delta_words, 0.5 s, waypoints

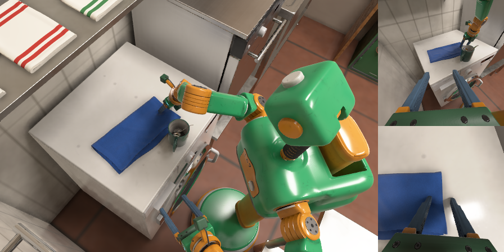R -17 970 613, -29 92 25, 76 6 65, 48. L 23 782 171, -46 53 72, 84 1 54, 60. Camera 1837, 7 88 48, 100 -8 0

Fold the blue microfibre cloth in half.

R left 12 down 2 near 11 tipright 1 close 39 L left 1
